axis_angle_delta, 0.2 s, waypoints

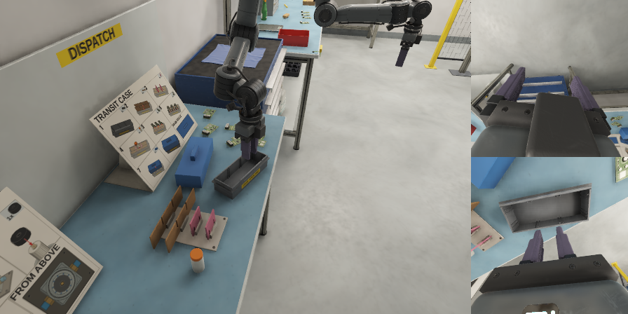R 132 -460 124, 0 0 -100, 12 99 0, 28. L 460 362 217, 0 0 -100, 0 -100 0, 94. Base. Camera 466 -1112 708, -39 66 -64, 86 51 -1

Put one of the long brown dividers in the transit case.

right position: 0.0 0.0 -0.1; rotation: -0.51 -0.45 0.73 0.1
left position: 0.1 0.1 0.1; rotation: 0.79 -0.61 0.01 0.1
